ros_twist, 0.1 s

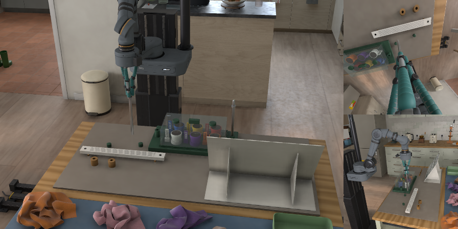R 545 24 299, 2 0 -100, 51 -86 1, 9. Base. Camera 2205 544 1141, -86 -17 -48, -19 98 -2

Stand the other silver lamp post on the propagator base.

twist: {linear: {x: -0.170, y: 0.168, z: 0.018}, angular: {x: 0.00, y: 0.00, z: 0.00}}
gripper: {position: 0.000}
cmd_vel: {linear: {x: 0.000, y: 0.000}, angular: {z: 0.00}}
